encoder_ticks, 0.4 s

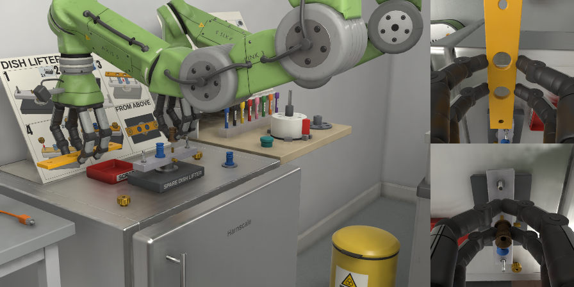R joints -15 -2 53 61 121 146 -38, 510 -81 107, 0 0 -100, -100 10 0, 0, tips 18 -5 145, 18 5 145, -18 13 146, -18 -12 145. L joints 1 -4 61 56 120 148 -67, 525 206 126, 0 0 -100, 100 -9 0, 26, tips 18 20 146, 18 -21 146, -18 -21 146, -18 21 146. Torso joints 787. Base. Camera -214 927 422, 51 -82 -27, -85 -53 1
1877,2021,2654,2745,3428,3714,1614,0,18,-5,145,18,5,145,-18,13,146,-18,-12,145,2060,1997,2742,2691,3408,3736,1288,26,18,20,146,18,-21,146,-18,-21,146,-18,21,146,787,0,0,2048

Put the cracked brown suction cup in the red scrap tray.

1870,2128,2597,2698,3426,3712,1616,0,18,13,134,18,-23,127,-18,-17,129,-18,17,128,2060,1996,2756,2683,3399,3747,1278,11,18,-1,136,18,10,131,-18,11,131,-18,-10,131,782,0,0,2048
